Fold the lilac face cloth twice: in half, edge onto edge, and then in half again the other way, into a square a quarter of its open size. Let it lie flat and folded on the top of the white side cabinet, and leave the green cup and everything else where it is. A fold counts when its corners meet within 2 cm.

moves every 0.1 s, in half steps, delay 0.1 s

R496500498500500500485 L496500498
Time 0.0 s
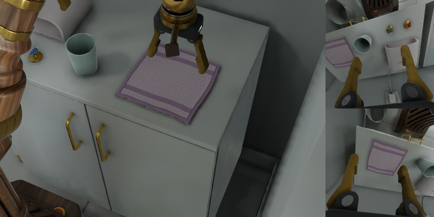C554 R501695418500600500409500541100e458586379 L426690460500600500409500541100e351634470

R491502507 L498498496
R479512524500502498473
R462524546
R446534566498504498481
R436544579498504498500
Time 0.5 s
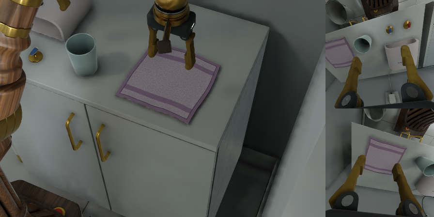C554 R496699425501600500409501542060e456588385 L426690460500600500409500541100e351634470

R432552582498504498480
R434560581500504498500
R438568575500504498480
R443578568500504498500
R451588558500504498500
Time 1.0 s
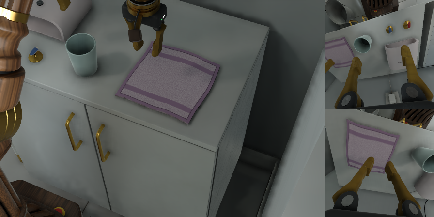C554 R483711441502600498411503545025e450595400 L426690460500600500409500541100e351634470

R460592546500504498500
R474590531502506496500
R484576516
R493558505500504498500
R496536500
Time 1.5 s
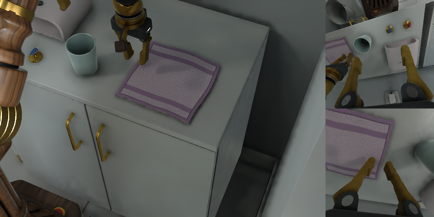C554 R477730450504600498412505548025e448609414 L426690460500600500409500541100e351634470

R498518498
hold
hold
hold
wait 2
R498496496
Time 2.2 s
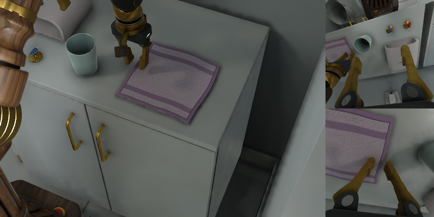C554 R477734450504600497413505548025e448612417 L426690460500600500409500541100e351634470

R499496494
hold
R498498496
hold
hold
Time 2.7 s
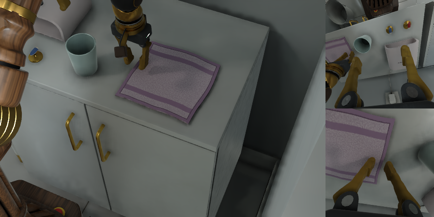C554 R476733449504600497413505548025e448612416 L426690460500600500409500541100e351634470

R498500498502498500500
R500502500502494500500
R500506502502490498500
R500510502
R498512500
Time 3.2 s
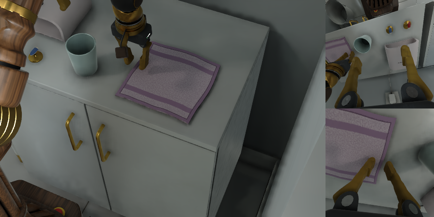C554 R477734450505600498411505545025e449613417 L426690460500600500409500541100e351634470

R498512498500498500500
R498512496
R500512496
R500512496
R498512496
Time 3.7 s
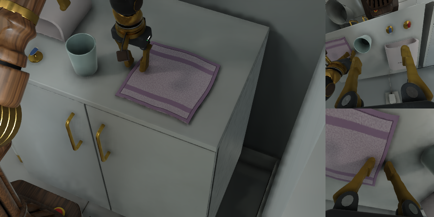C554 R477737450505600498410505544025e450615418 L426690460500600500409500541100e351634470

R498512496
R498512498
R498498496500500500494 L496500498
hold
L498500498
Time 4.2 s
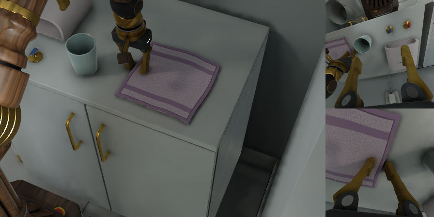C554 R477738450505600498410506544021e450616418 L426690460500600500409500541100e350634470

hold
hold
hold
R498498498500500500491
R500498496
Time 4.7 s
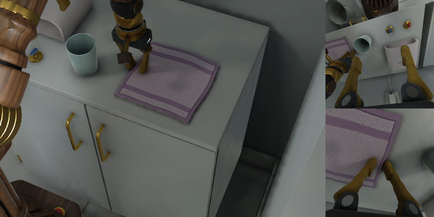C554 R477738450505600498410505544019e450616418 L426690460500600500409500541100e350634470

R503498494500500500491
R507500493500500500495
R507500493502500500495
R507500495
R505496495
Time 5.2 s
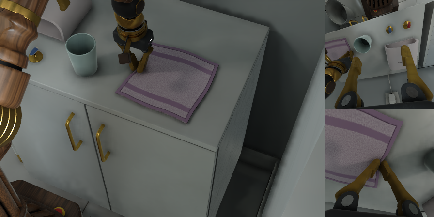C554 R478739449505600498410505544002e451616418 L426690460500600500409500541100e350634470

R505480495502500502500
R509462491502500504500
R524448485505500511500
R543444477508500515500
R571452464511500522500
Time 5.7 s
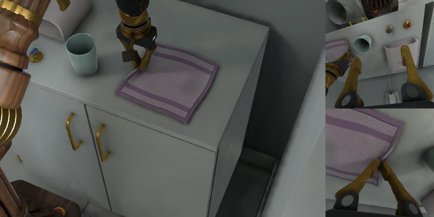C554 R480734448502600500410502544002e454612414 L426690460500600500409500541100e350634470

R592466455511500524500
R605484448511500524500
R603498448509500521500
R571502462508500515500
R537502478
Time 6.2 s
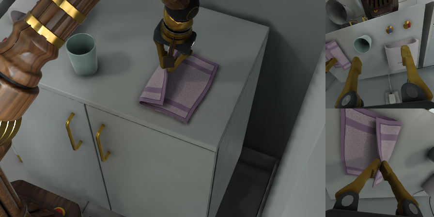C554 R501727439484598508412482543002e479614392 L426690460500600500409500541100e350634470

hold
R498498496
hold
hold
hold
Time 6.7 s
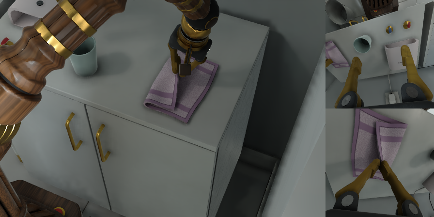C554 R503728438482598510412480543002e481615391 L426690460500600500409500541100e350634470

R526508485500502504500
R553518474501502506500
R567528466501502506500
R558530469
R539524477
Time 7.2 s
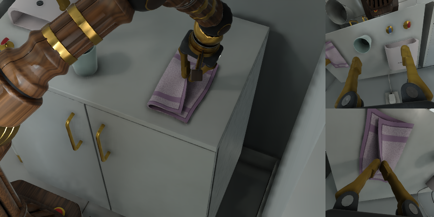C554 R512731434479597510413476543002e487622387 L426690460500600500409500541100e350634470

R522518485
R511510491
hold
hold
hold
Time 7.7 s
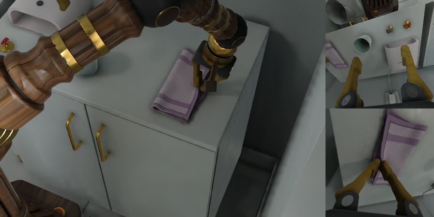C554 R516735432479597510413476543002e488625387 L426690460500600500409500541100e350634470

R501498494
R505498493500500500513
R505496493
R505492493502500500521
R505486493
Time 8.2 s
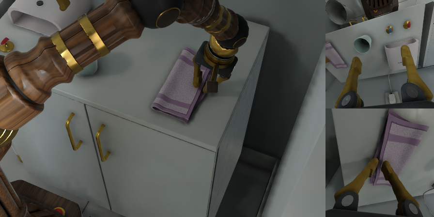C554 R517735432479597510413476543018e489625386 L426690460500600500409500541100e350634470

R507476491500500500500
R509462491
R507450489500496500500
R496448483500482496500
R481454476503466490500
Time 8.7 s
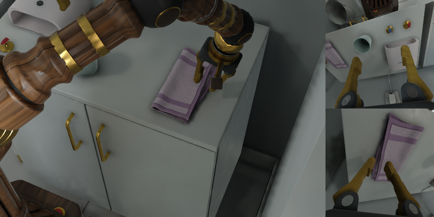C554 R519729431478597511413476543025e489622384 L426690460500600500409500541100e350634470

R469466470504448484503
R464476465506436483500
R462484463506430483500
R460490461506428483500
R460498461504428480500
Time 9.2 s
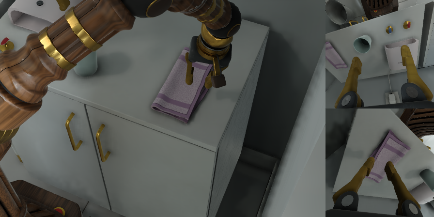C554 R513723425485599507401484507028e485612379 L426690460500600500409500541100e350634470

R460504463504428480500
R462512463506428481503
R464518465506430483500
R467526470506430483500
R473532475506428481500
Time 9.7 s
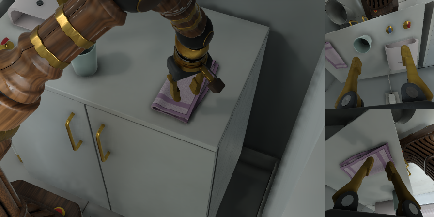C554 R505724418496600507411499454031e483606375 L426690460500600500409500541100e350634470

R480536479506428481500
R486536486506430481500
R491530491504444484500
R495522495503460488500
R498512496503478494500
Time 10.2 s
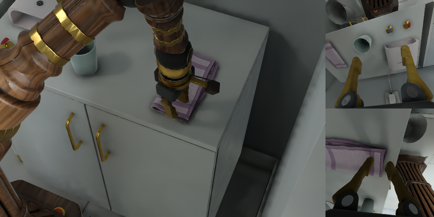C554 R501732414505599511450513414031e482607380 L426690460500600500409500541100e350634470

hold
hold
R498498498
hold
hold
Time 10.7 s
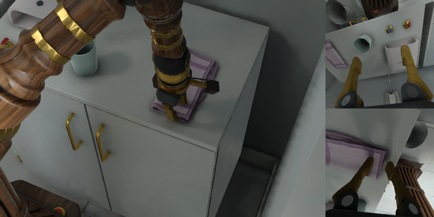C554 R501734414506599513456514411031e482608380 L426690460500600500409500541100e350634470

hold
R494506501498496500500
R489512507498494500500
R489518505
R494518501500498498500
R496516498
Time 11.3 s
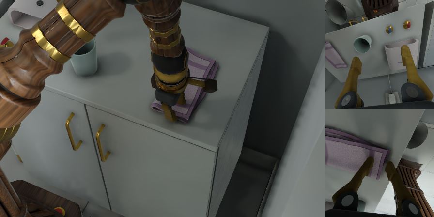C554 R500735415506599512458513410031e482609382 L426690460500600500409500541100e350634470

R498512498
R500506502
R502502504500500500493
R503498506
R503496506500500500490
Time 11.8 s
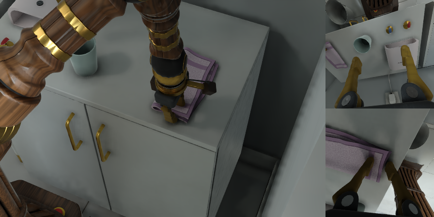C554 R500738416507599512458514410027e482611385 L426690460500600500409500541100e350634470

R503494508500500500490
R503492506500500500491
R501490506500500500493
R502486504
R502476504498498502500
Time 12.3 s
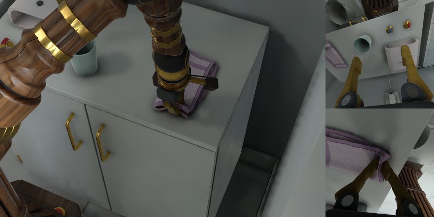C554 R501737418506599512458514410006e482610383 L426690460500600500409500541100e350634470

R503464506496498502500
R506450515492500503500
R511442526487500505500
R517444540485500508500
R525450555483500508500
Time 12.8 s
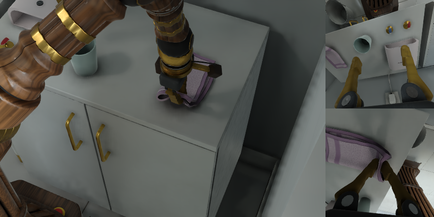C554 R503729421504600508458509410006e482607379 L426690460500600500409500541100e350634470

R532464570479500509500
R537476579479500509500
R531494574481500510500
R527510562487500506500
R520524549489500505500
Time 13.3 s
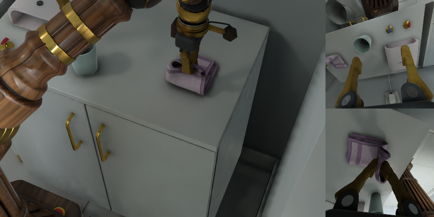C554 R510722436497600493458492410006e484615386 L426690460500600500409500541100e350634470

R517530540492500503500
R511524524
R503512508
hold
hold
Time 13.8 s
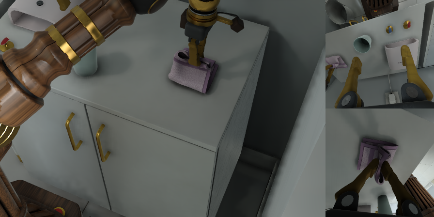C554 R513727445494599487458485410006e484627396 L426690460500600500409500541100e350634470

hold
R502512498
R504524500502502500500
R504530500
R502524500
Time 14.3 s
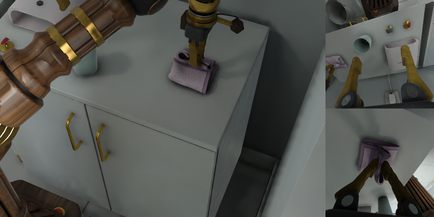C554 R514729445494599487458486410006e484628396 L426690460500600500409500541100e350634470

R500514498
R498506498500500498509
R498500498
R500494498500500498520
R502486502
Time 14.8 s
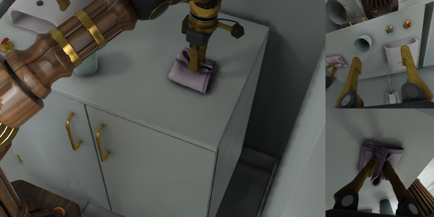C554 R514733446494599488457486411019e484632398 L426690460500600500409500541100e350634470

R502476504
R499460510506500497500
R494448515513500494500
R473452525519500490500
R454464533519500490500
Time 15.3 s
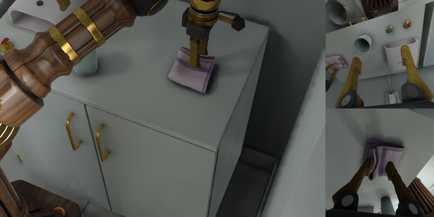C554 R514726449496600492457492410032e483625396 L426690460500600500409500541100e350634470

R456480527515500494500
R474490513
R492496499502500498500
hold
R497498496
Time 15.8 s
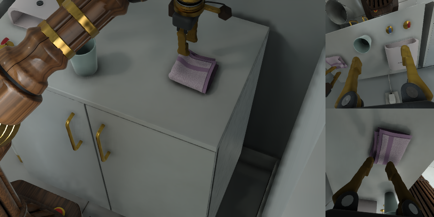C554 R508723454500600500457500410032e481620396 L426690460500600500409500541100e350634470

hold
R496502498
R492524503
R487546508
R487560508
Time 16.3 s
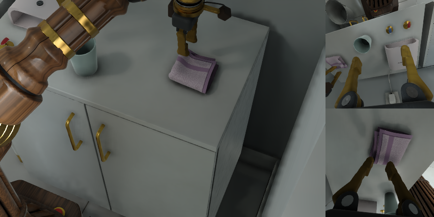C554 R508725454500600500457500410032e480623398 L426690460500600500409500541100e350634470

R492556503500500500500
R494542497
R497526496
R498514496
R498502496
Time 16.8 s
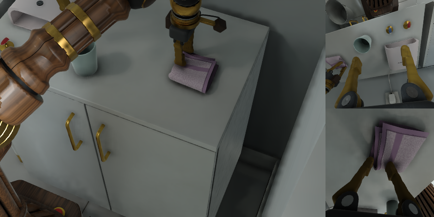C554 R506735456500600500457500410032e481629401 L426690460500600500409500541100e350634470

R498478496
R503456492
R525450477
R547458459
R565480445
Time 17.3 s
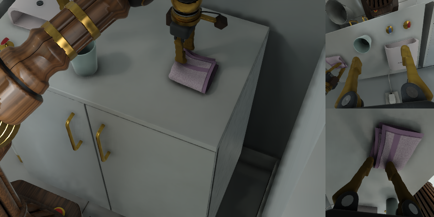C554 R508731455500600500457500410032e481625399 L426690460500600500409500541100e350634470

R567500444
R547524457
R523538475
R505536491
R499526494
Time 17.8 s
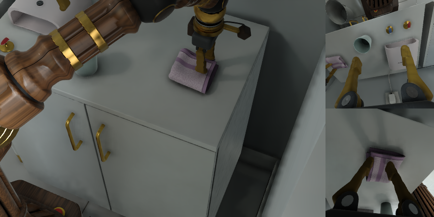C554 R519732446500600500457500410032e487628392 L426690460500600500409500541100e350634470

R498512496
hold
hold
hold
R497482496
R497462496
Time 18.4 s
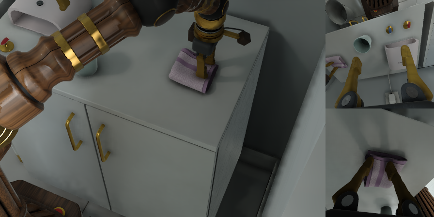C554 R520736446500600500457500410032e487631393 L426690460500600500409500541100e350634470

R493428491
R486402486
R475388475
R466390466
R462402461
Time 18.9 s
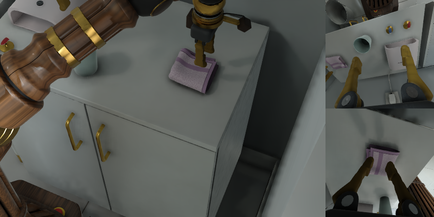C554 R518721444500600501457501410032e485619388 L426690460500600500409500541100e350634470

R464416463498500500540
R471434470498498500540
R479450477498498500540
R488470484498500502540
R493486491498500502535
